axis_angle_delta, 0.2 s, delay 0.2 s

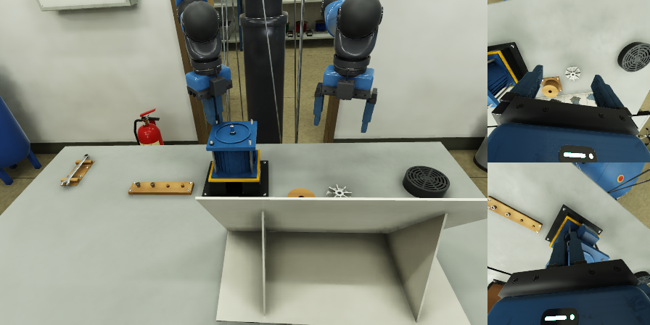R 416 -129 164, 0 0 -100, -65 76 0, 10. L 460 171 169, 0 0 -100, 34 94 0, 94. Camera 1042 -4 525, -78 -7 -63, -5 100 -6

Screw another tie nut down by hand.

right position: -0.1 0.1 0.0; rotation: 0.00 0.00 -1.00 3.0; gripper: 0.9
left position: 0.0 0.0 0.0
